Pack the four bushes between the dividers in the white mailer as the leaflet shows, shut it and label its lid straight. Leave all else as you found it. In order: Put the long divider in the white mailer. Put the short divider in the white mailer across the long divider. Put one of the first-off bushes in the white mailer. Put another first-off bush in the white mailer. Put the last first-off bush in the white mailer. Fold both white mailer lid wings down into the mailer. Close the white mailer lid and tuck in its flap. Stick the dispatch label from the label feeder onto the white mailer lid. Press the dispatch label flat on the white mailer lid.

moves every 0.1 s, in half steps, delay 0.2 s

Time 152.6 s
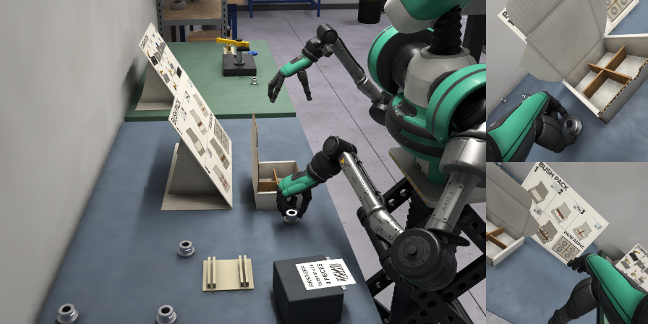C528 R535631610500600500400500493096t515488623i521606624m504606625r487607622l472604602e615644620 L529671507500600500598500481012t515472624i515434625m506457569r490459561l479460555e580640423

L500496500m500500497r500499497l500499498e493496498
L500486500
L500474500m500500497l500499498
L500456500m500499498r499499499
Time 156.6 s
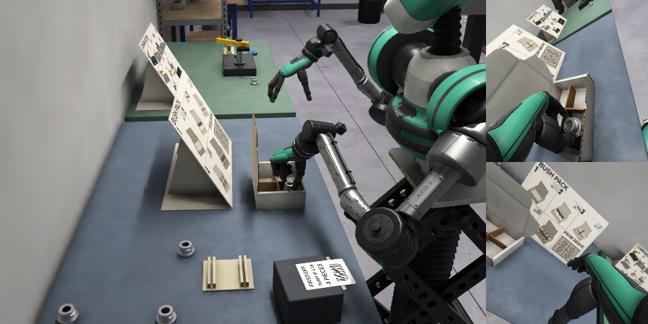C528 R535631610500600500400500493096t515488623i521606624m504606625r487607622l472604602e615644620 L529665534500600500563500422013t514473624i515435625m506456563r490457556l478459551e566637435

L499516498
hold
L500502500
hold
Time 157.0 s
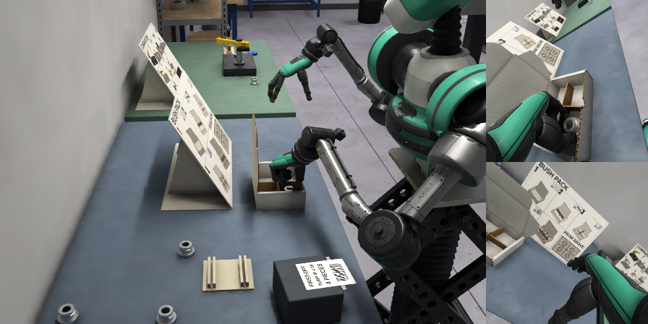C528 R535631610500600500400500493096t515488623i521606624m504606625r487607622l472604602e615644620 L529669534500600500563500422013t514473624i516434625m506456563r490457556l478459551e568639435

hold
L500500500t501491498i501508498
Lt499500500i500501500
Lt500501500i500499500
Lt500502500i500499500
Lt500502500i500498500
Lt500502500i500497500
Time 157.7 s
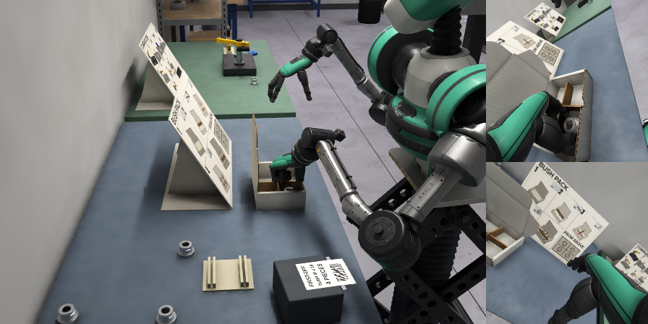C528 R535631610500600500400500493096t515488623i521606624m504606625r487607622l472604602e615644620 L529669534500600500563500422015t514475624i516433626m506456563r490457556l478459551e568639435

hold
Lt501502500m500501505r500502503l500501503
Lt501501500m500501507r500502507
Lm500501507r500500505l501503504
Lm500500506r500500502l501501505
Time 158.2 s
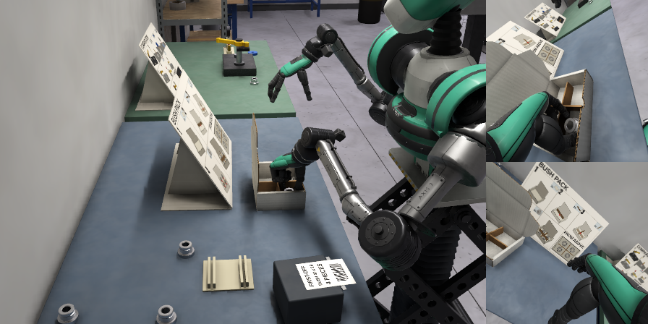C528 R535631610500600500400500493096t515488623i521606624m504606625r487607622l472604602e615644620 L529669534500600500563500422019t514477624i516430625m506456566r490459558l478459553e568639435

Li499499500m500500502r500500502
Lm500500502
Lm500500502r500500502l500500502
Lr500500502
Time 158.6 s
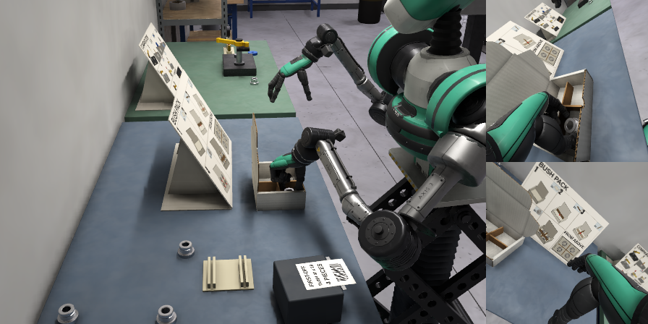C528 R535631610500600500400500493096t515488623i521606624m504606625r487607622l472604602e615644620 L529669534500600500563500422019t514477624i515429626m506457572r490459563l479461558e568639435

L502494499r500500502
L502484499m500499501
L500474500r500501501
L501466502
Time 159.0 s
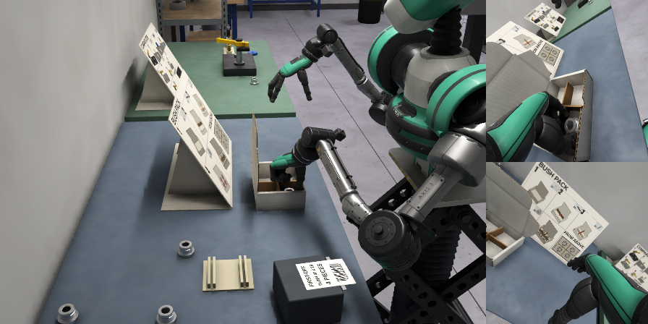C528 R535631610500600500400500493096t515488623i521606624m504606625r487607622l472604602e615644620 L529668534500600500563500422020t514478624i515428626m506457574r490459565l479461559e568638435

L501464502
L502464499
L499462493500498500500
L498462481
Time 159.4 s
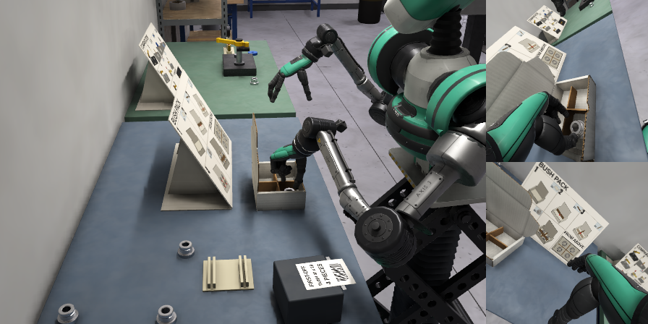C528 R535631610500600500400500493096t515488623i521606624m504606625r487607622l472604602e615644620 L529661534499600500563500422020t514478624i515428626m506456574r490460566l479461560e565636435

L492468465500494500500
L488474443500490500500e509480457
L481478423500488500500
L479478404499486498500
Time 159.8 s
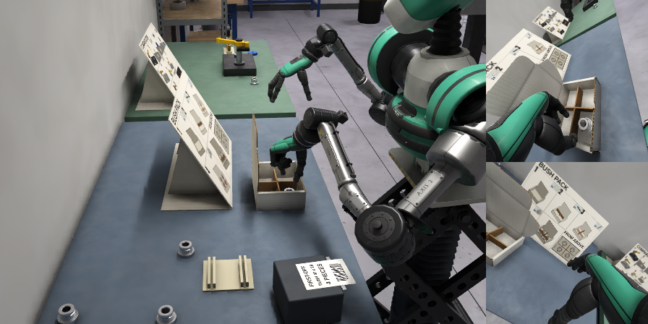C528 R535631611500600500400500493096t515488623i521606624m504606625r487607622l472604602e615644620 L528654527499600500566501425020t514478624i515428626m506456574r490460566l479461560e565634431

L472482399500482497500
L459484405500480500500
L441490414500478500500
L424496422499476498500
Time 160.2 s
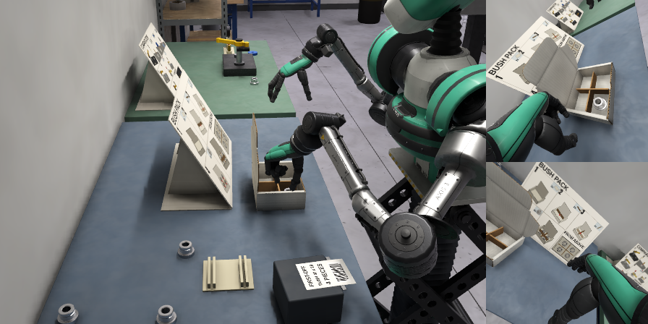C528 R535631610500600500400500493096t515488623i521606624m504606625r487607622l472604602e615644620 L522650507499600501575501434020t514478624i515428626m506456574r490460566l479461560e572629417

L415500430499474498500
L411500438500474500500
L408502440498474501500
L405504443498476501500
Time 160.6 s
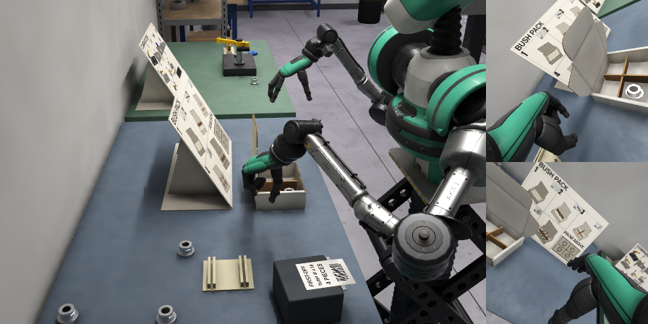C528 R535631610500600500400500493096t515488623i521606624m504606625r487607622l472604602e615644620 L505650492500600501585500448020t514478624i515428626m506456574r490460566l479461560e573625413

L406508447498478501500
L412516455501484502500
L418522466500488503500
L422526473
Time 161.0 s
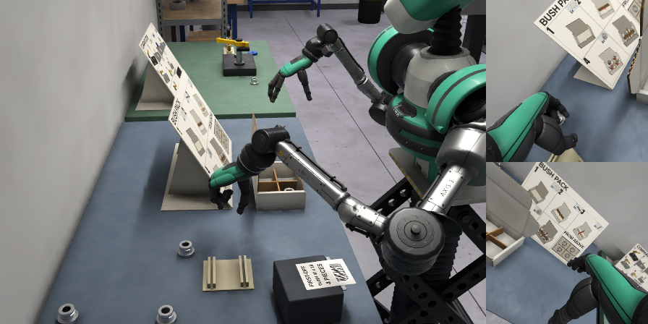C528 R535631610500600500400500493096t515488623i521606624m504606625r487607622l472604602e615644620 L488651483501600500592500460020t514478624i515428626m506456574r490460566l479461560e570625416

L426528478498496501500e470492527
L431530478
L442526482
L457520488
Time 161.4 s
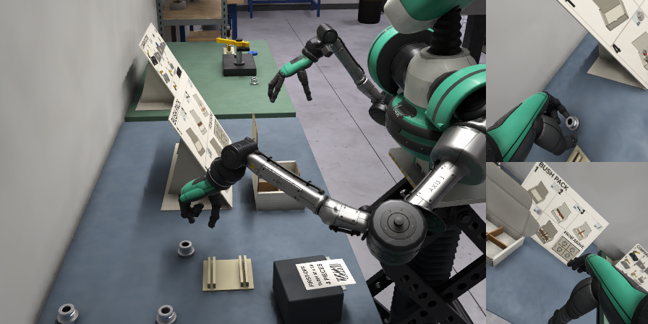C528 R535631610500600500400500493096t515488623i521606624m504606625r487607622l472604602e615644620 L470657476501600500594499465020t514478624i515428626m506456574r490460566l479461560e563623422

L474514493
hold
L498500501
hold
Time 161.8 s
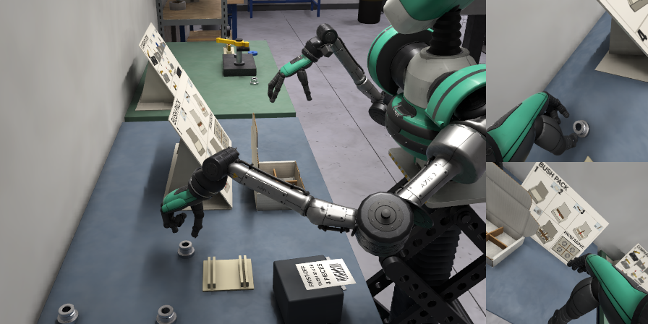C528 R535631610500600500400500493096t515488623i521606624m504606625r487607622l472604602e615644620 L464661474501600500594499465020t514478624i515428626m506456574r490460566l479461560e560623426

hold
L500508500t500506500i500495500
L498518501t500507500i500493500
L501524502
L501526502t501503500
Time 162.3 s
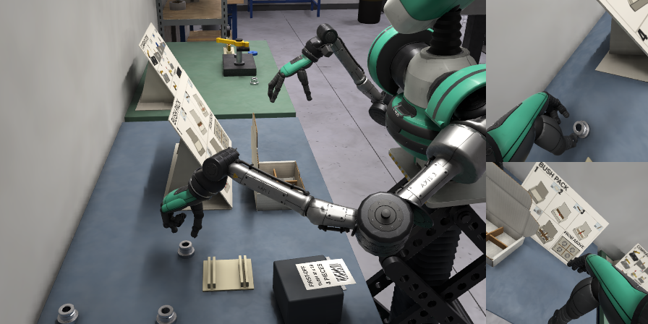C528 R535631610500600500400500493096t515488623i521606624m504606625r487607622l472604602e615644620 L464662474500600500594500465024t514480624i515426626m506456575r490460566l479461560e560624426

L503526500
L503526503
L501524502
L501522502
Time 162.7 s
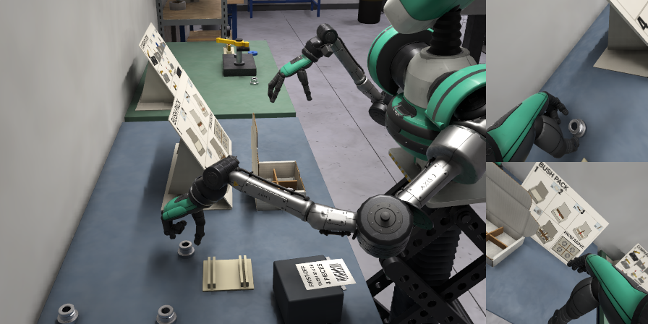C528 R535631610500600500400500493096t515488623i521606624m504606625r487607622l472604602e615644620 L464666475500600500594500465030t515484624i515421626m506456575r490460566l479461560e561625426

hold
L500504500
hold
hold
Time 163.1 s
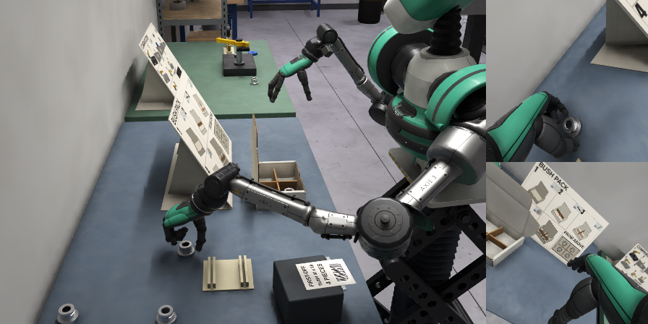C528 R535631610500600500400500493096t515488623i521606624m504606625r487607622l472604602e615644620 L464671475500600500594500465030t515484624i515421626m506456575r490460566l479461560e562627427

Lt500496500i500503500
Lt500494500i500505500
Li500505500
Lt500496500i500506500
Lt500496500i500506500
Li500506500
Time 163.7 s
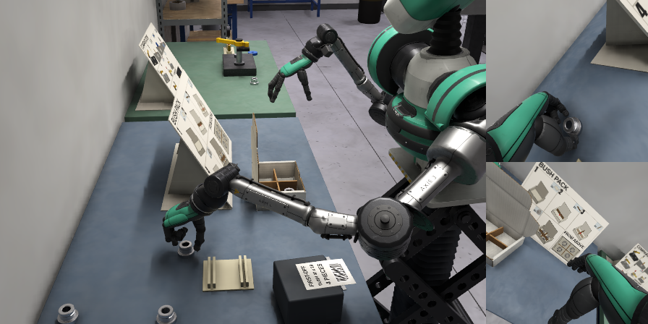C528 R535631610500600500400500493096t515488623i521606624m504606625r487607622l472604602e615644620 L464671475500600500594500465024t515480624i515425626m506456575r490460566l479461560e562626427

Lt500496500i500506500
Lt500496500i500506500
Lt500496500i500501500
Lt500498499i501504499
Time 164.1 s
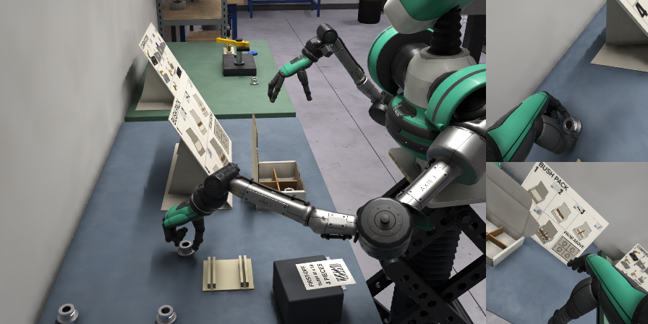C528 R535631610500600500400500493096t515488623i521606624m504606625r487607622l472604602e615644620 L464671475500600500594500465016t515476624i515432626m506456575r490460566l479461560e562626427

Lt500492498i501511497m500500498r500500499l500500499
Lt501485496i502517495m500500497r500500497l500500497
Lt501483495i502518494m500500497l501500497
Lt501482495m500500497r500500497
Li503517495m500500497r500500497l501499498
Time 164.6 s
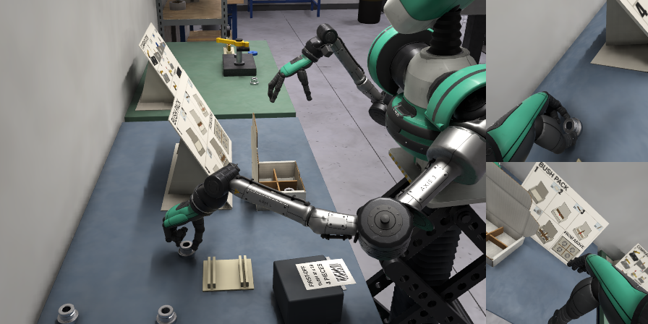C528 R535631610500600500400500493096t515488623i521606624m504606625r487607622l472604602e615644620 L464671475500600500594500465013t515474624i515435625m506456572r490460564l479461558e562627427

Lm500500497l500500498
Lm500500497r500500497l500500498
L500498500m500500497l500500498
L500488500m500500497r500499497l500499498
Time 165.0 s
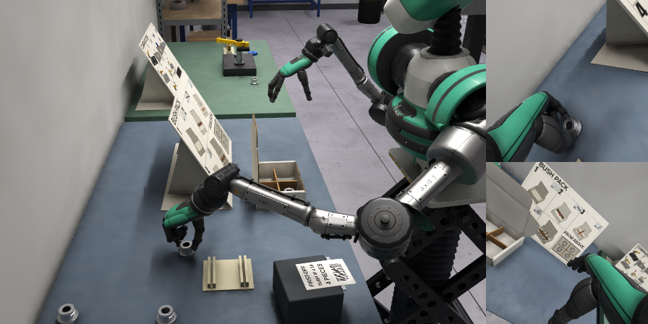C528 R535631610500600500400500493096t515488623i521606624m504606625r487607622l472604602e615644620 L464671475500600500594500465013t515474624i515435625m506456569r490460561l479460555e562627427

L500476500
L500460500m500500497r500499498l500499498
L502450499
L506442501
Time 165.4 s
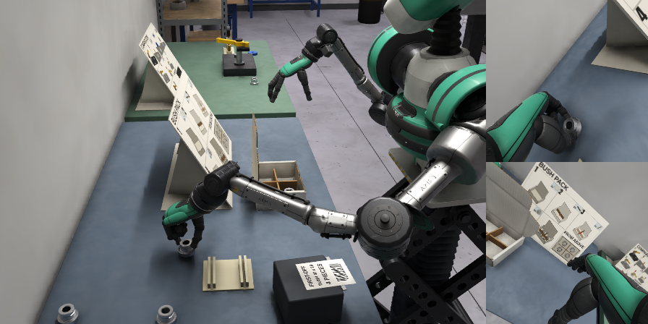C528 R535631610500600500400500493096t515488623i521606624m504606625r487607622l472604602e615644620 L464669475500600500594500465013t515474624i516435626m507456566r490459558l479460553e561626427

L516444500t502483495m500499499r500499499l500499499
L540452501
L564462500
L586470505r499498499e544498449
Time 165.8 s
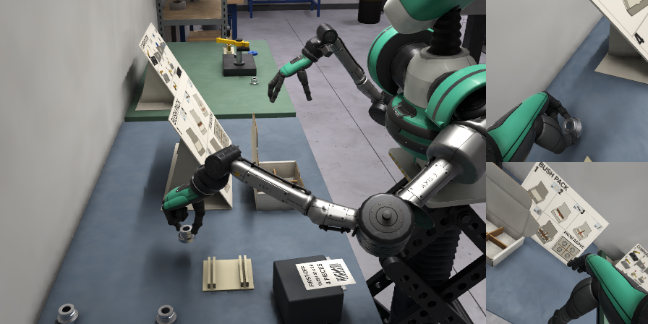C528 R535631610500600500400500493096t515488623i521606624m504606625r487607622l472604602e615644620 L466658475500600500594500465013t515474624i516435626m507456563r490459557l478459551e561623425

L598474510502502499500
L605478518502506499500
L605482525500510497500
L603488532499514498500
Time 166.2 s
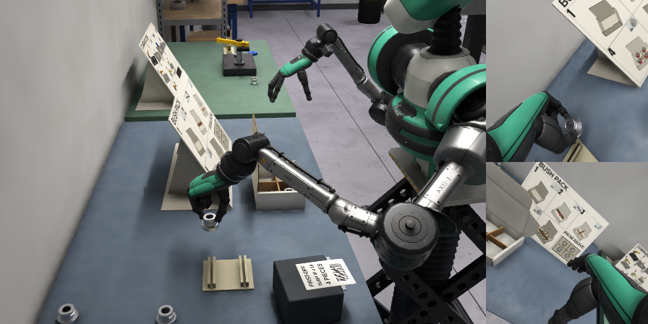C528 R535631610500600500400500493096t515488623i521606624m504606625r487607622l472604602e615644620 L484650476499600500593501464013t516473624i516435626m507455563r490457556l478458551e571623413

L601494539499518498500
L600498548500522497500
L597500553500526497500
L592502562500526497500
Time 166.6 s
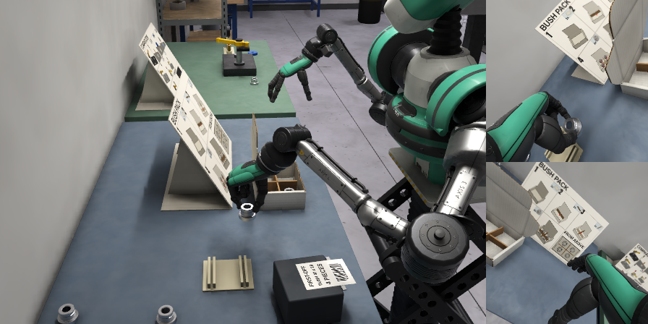C528 R535631610500600500400500493096t515488623i521606624m504606625r487607622l472604602e615644620 L505648483499600500589501455013t516473624i516435626m507455563r490457556l478458551e579623408

L583502571500526497500
L567504580502524499500e479518525
L549506583500522500500
L532506584500520500500
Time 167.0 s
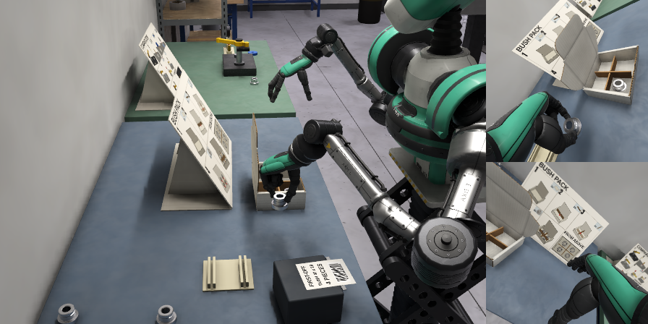C528 R535631610500600500400500493096t515488623i521606624m504606625r487607622l472604602e615644620 L521648494499600500581500441013t516473624i516435626m507455563r490457556l478458551e580625408

L522506585502518499500
L509508588502516499500
L499508591500514500500
L495506592500512500500
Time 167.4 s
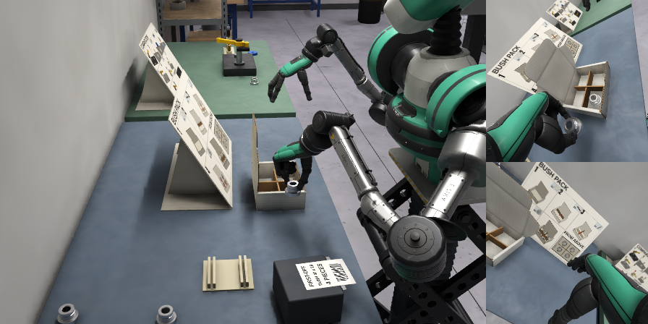C528 R535631610500600500400500493096t515488623i521606624m504606625r487607622l472604602e615644620 L530650514500600500571500429013t516473624i516435626m507455563r490457556l478458551e570631422

L495504589500512500500
L494504587500512500500
L495504586501512502500
L495504583501510502500
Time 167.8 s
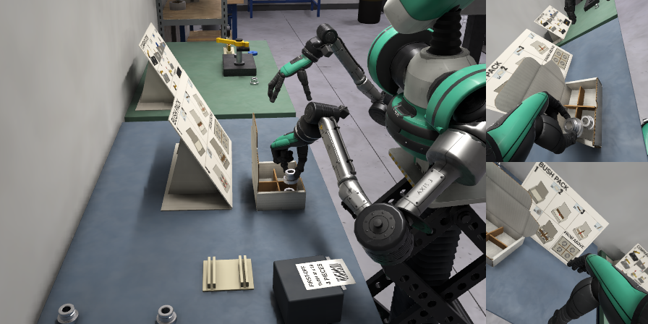C528 R535631610500600500400500493096t515488623i521606624m504606625r487607622l472604602e615644620 L529652530500600500565500424013t516473624i516435626m507455563r490457556l478458551e563633434

L495504576501510502500
L495504561503508500500
L497506541503506500500
L498504520
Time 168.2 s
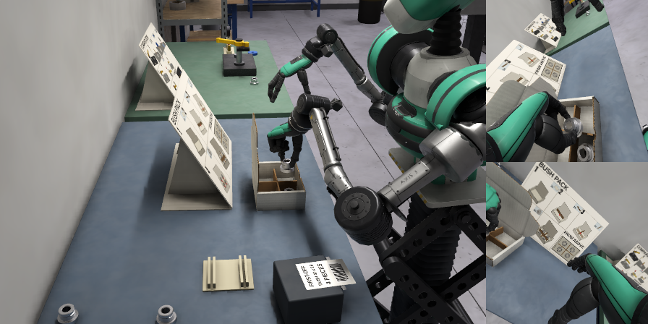C528 R535631610500600500400500493096t515488623i521606624m504606625r487607622l472604602e615644620 L528653549500600499558499418013t516473624i516435626m507455563r490457556l478458551e556633451

L499500506
hold
hold
L500508500
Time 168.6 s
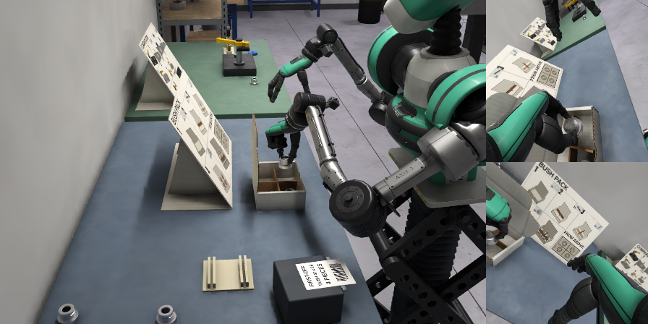C528 R535631610500600500400500493096t515488623i521606624m504606625r487607622l472604602e615644620 L527654553500600500556500417013t516473624i516435626m507455563r490457556l478458551e556633454

L500520500
L502530499
L500532500
L500530500e505504493
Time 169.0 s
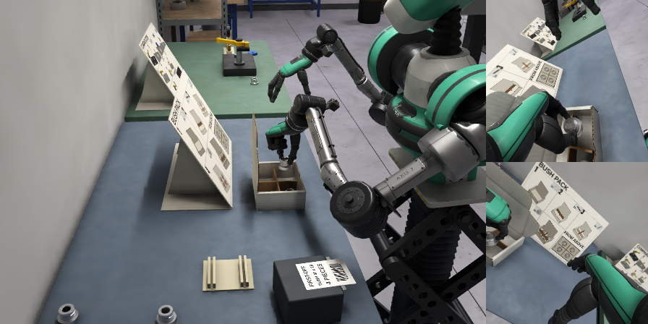C528 R535631610500600500400500493096t515488623i521606624m504606625r487607622l472604602e615644620 L527656553500600500556500417013t516473624i516435626m507455563r490457556l478458551e557634453

L502528499
L502526499
L502524499
L500522500
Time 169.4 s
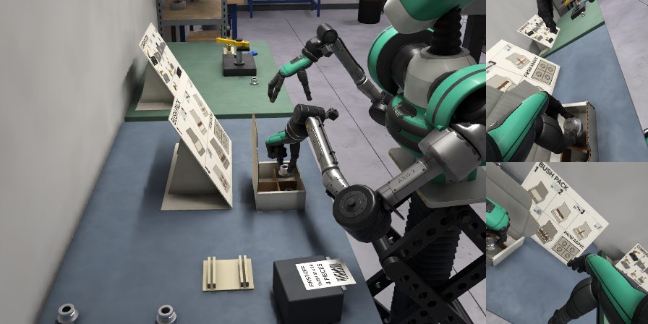C528 R535631610500600500400500493096t515488623i521606624m504606625r487607622l472604602e615644620 L527662553500600500556500417013t516473624i516435626m507455563r490457556l478458551e558635452

L500520500
L500518500
L501516502
L503510500
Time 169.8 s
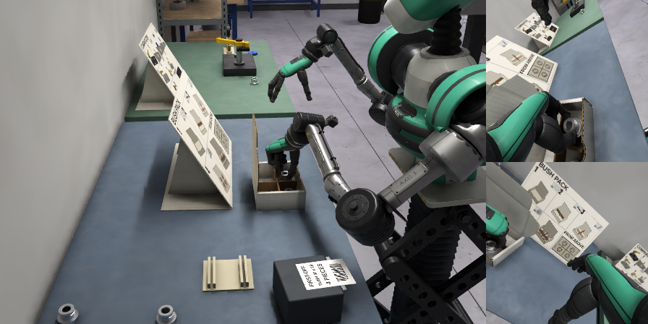C528 R535631610500600500400500493096t515488623i521606624m504606625r487607622l472604602e615644620 L527668553500600500556500417013t516473624i516435626m507455563r490457556l478458551e560637451

hold
L500500500
hold
L500500500t501488497i501513496
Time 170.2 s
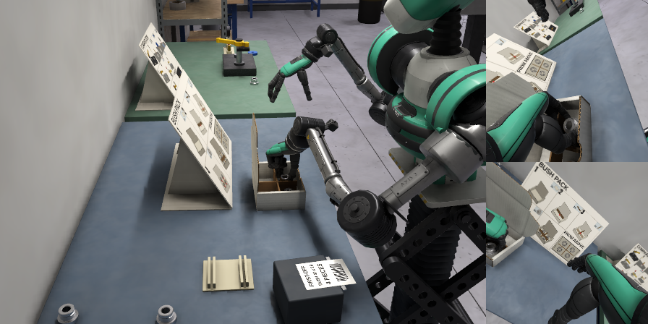C528 R535631610500600500400500493096t515488623i521606624m504606625r487607622l472604602e615644620 L528670553500600500556500417013t516473624i516435626m507455563r490457556l478458551e560638451

Lt500496499i500505499
Lt500501500i500499500
Lt500501500
Lt500501500i501498500
